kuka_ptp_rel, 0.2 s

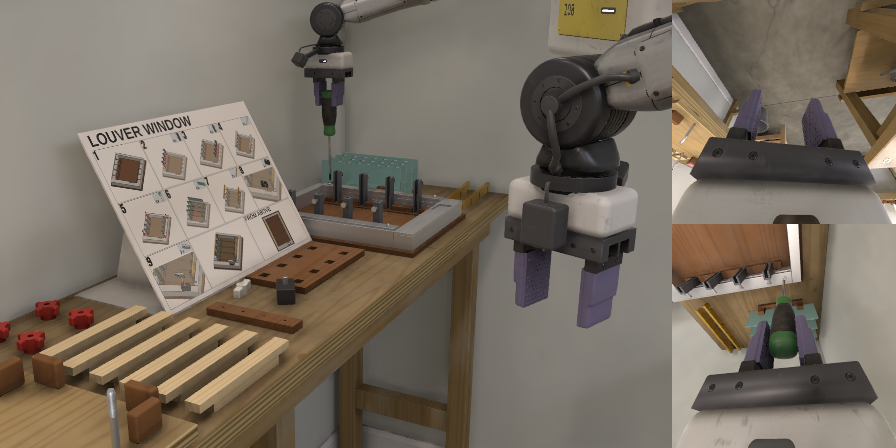R joints 11 89 -29 79 93 -72 111, 367 -699 239, -1 0 -100, 85 -53 -1, 29. L joints 32 91 -67 137 64 -66 86, 266 401 200, 0 1 -100, -58 82 0, 52. Torso joints 590. Base. Camera 527 1003 453, -10 -95 -28, -99 10 0

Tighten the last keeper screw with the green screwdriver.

R: PTP_REL {A1 -0.10, A2 0.12, A3 -0.03, A4 0.16, A5 0.01, A6 0.11, A7 -12.27}
R: GRIP(19.5)
